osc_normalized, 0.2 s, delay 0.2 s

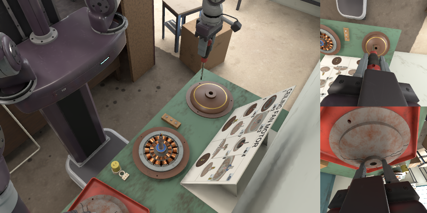R 428 -291 63, 13 51 -85, -97 26 1, 48. L 361 369 271, 0 0 -100, 5 100 0, 33. Base. Camera 676 -288 865, -38 47 -80, 78 63 0

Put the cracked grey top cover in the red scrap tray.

[-0.006, 0.001, -0.017, 0.000, 0.000, 0.000, 0.18, 0.000, 0.000, 0.000, 0.000, 0.000, 0.000, 0.50, 0.000, 0.000, 0.000]
